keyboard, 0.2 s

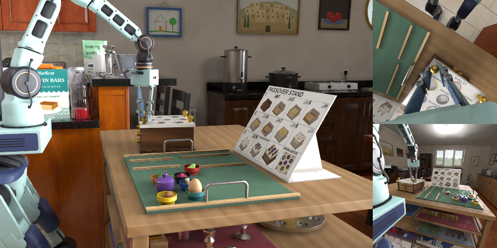R -161 227 1470, -1 100 0, -86 -1 51, 23. Base. Camera 376, 0 17 98, 100 -1 0

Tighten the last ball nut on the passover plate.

> d1 r1 q11 z10
